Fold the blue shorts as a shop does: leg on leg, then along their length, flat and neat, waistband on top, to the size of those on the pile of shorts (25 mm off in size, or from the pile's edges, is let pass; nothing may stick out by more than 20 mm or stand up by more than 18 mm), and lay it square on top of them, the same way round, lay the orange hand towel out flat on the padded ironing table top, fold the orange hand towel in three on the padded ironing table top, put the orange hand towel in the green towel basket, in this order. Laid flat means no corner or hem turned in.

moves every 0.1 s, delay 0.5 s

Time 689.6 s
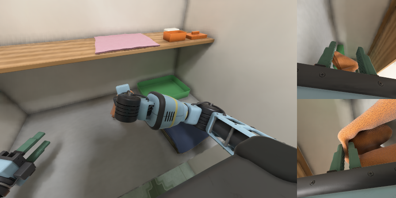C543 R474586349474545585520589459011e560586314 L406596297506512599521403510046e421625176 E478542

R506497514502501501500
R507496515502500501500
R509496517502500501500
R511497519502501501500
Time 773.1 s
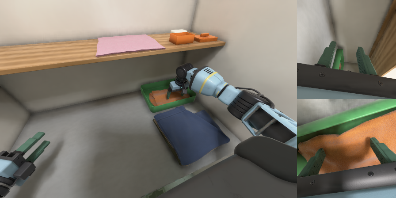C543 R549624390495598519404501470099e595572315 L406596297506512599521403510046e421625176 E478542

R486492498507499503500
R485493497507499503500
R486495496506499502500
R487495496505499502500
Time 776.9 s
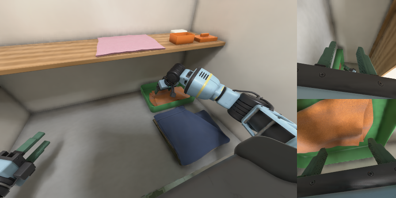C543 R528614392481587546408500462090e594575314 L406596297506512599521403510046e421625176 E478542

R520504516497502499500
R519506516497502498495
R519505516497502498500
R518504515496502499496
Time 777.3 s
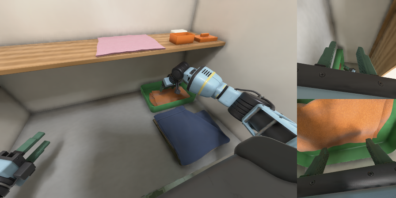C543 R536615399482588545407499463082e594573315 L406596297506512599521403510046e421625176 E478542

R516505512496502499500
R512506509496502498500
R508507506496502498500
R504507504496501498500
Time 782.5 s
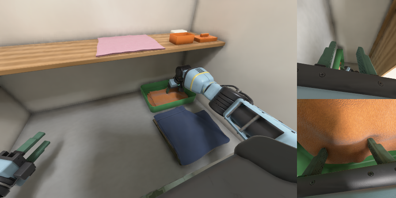C543 R549630410490594531404500471088e577572320 L406596297506512599521403510046e421625176 E478542

R499505500499499503500
R500504500499499502500
R500503500499500501500
hold
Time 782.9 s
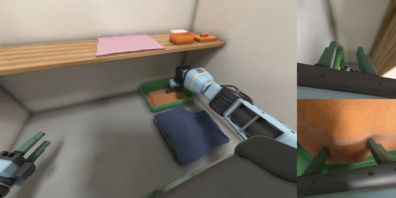C543 R549630410490595531404499471088e576572320 L406596297506512599521403510046e421625176 E478542

R500503500500500499504
R501503500
R502504500500500499507
R502504501
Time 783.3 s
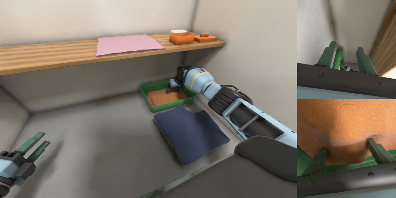C543 R549631410486594529405495470088e576572320 L406596297506512599521403510046e421625176 E478542

R502503501499500500504
R503503501
R503504501500500499505
hold
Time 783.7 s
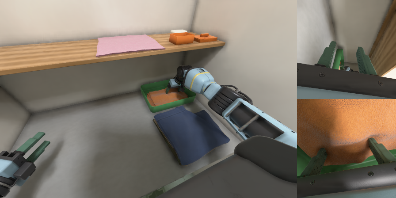C543 R549631411486594530405495470096e576572320 L406596297506512599521403510046e421625176 E478542

R503504501500500499504
hold
R502504500
hold
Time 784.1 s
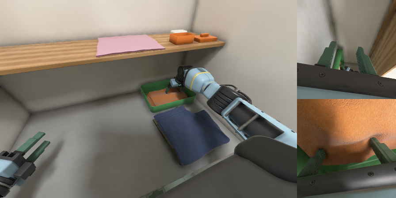C543 R550631411485595529405494471104e575571320 L406596297506512599521403510046e421625176 E478542

hold
hold
R501499501
R502497501501500499500
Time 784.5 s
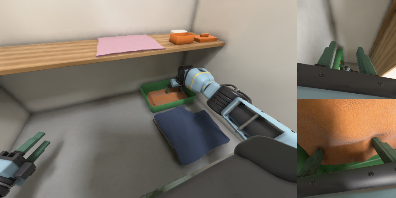C543 R551631411485595529405494470108e575571320 L406596297506512599521403510046e421625176 E478542

R502496500502500499500
R502494500502500499500
R500491500502499499500
R500490500502499499500
R500490499502500499500
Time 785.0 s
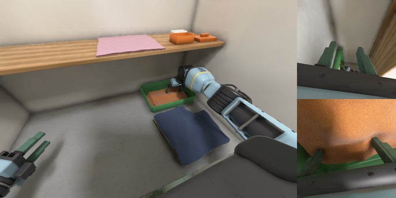C543 R551630411486594530405495470108e576571320 L406596297506512599521403510046e421625176 E478542

R500490499502500499500
R500490499503499500500
R499491499503499500500
R499491497503499500500
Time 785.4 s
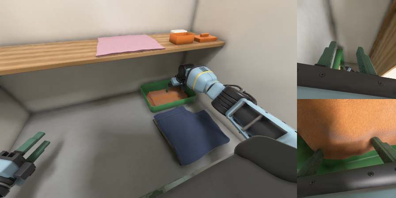C543 R551626411487594532405497469108e580571319 L406596297506512599521403510046e421625176 E478542

R496491495503499500500
R493492492504499501500
R489493489504498501500
R488494487503498501500
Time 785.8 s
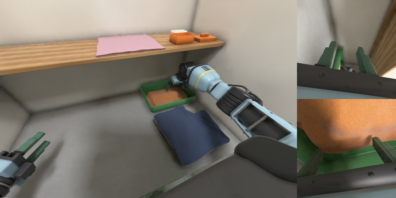C543 R551622411487592536405499469108e585571318 L406596297506512599521403510046e421625176 E478542

R487494486503498501500
R487495486503499501500
R487495486503499501500
R488497487502499501500
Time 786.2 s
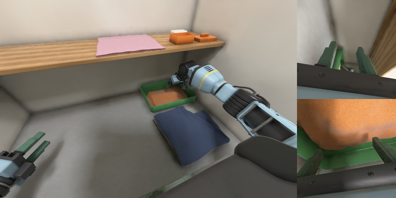C543 R548618407486590541406500467108e591573316 L406596297506512599521403510046e421625176 E478542

R490497490502499501500
R494498494
R498500498
hold
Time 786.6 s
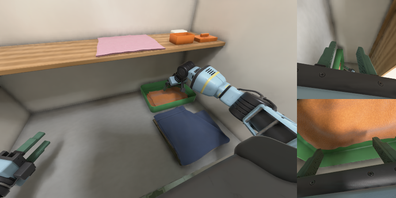C543 R543616401484588545406501465108e596575314 L406596297506512599521403510046e421625176 E478542

hold
R494499497
R487499493500499500500e498498501
R483499491501499500500
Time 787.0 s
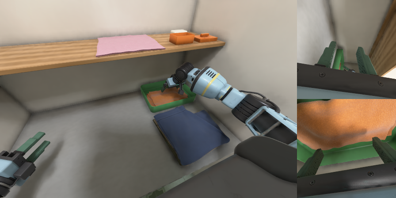C543 R540615398483587547407501464108e598575313 L406596297506512599521403510046e421625176 E478542

R483498491
R481499490500499500500
R480498490500499501500
R479498489501499501500
R478498487
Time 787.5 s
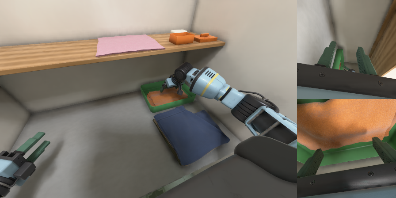C543 R536615396482587547407501463108e597575313 L406596297506512599521403510046e421625176 E478542

R477498487501499500500
R475497487501498501500
R474496486501498501500
R474496485502498501500e491500503
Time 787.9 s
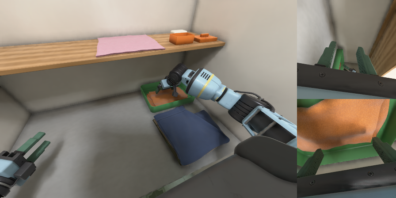C543 R528614392481586547407500462108e594577314 L406597297506512599521403510046e421625176 E478542

R474496485502498501500
R474495485503498501500
R473495485503497502500
R472495484503497502500
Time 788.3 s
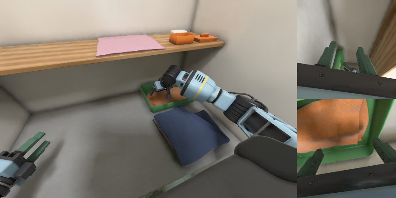C543 R517613386479585548408500460108e589578315 L406597297506512599521403510046e421625176 E478542

R472494483503497502500
R472494481503497501500
R472493480504497501500
R471492479504496502500
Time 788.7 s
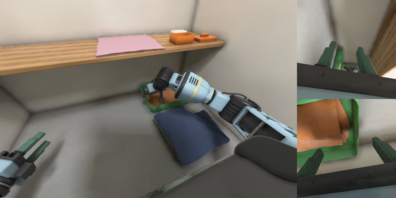C543 R506611379476583551410500457108e585579316 L406596297506512599521403510046e421625176 E478542

R472493478503496502500e487501502
R473493477503496502500e486500502
R474492477503497502500e485501501
R476491477503497502500
